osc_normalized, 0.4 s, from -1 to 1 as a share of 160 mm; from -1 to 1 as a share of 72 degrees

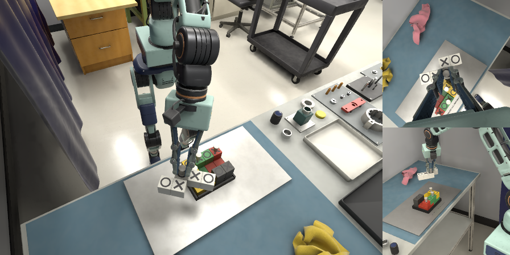R 670 -142 1067, 32 -20 -93, -52 -85 0, 17. Camera 929 -238 1546, -59 26 -77, 35 94 4

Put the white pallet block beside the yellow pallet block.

[-0.182, 0.331, 0.011, 0.004, -0.005, 0.319, 0.99]
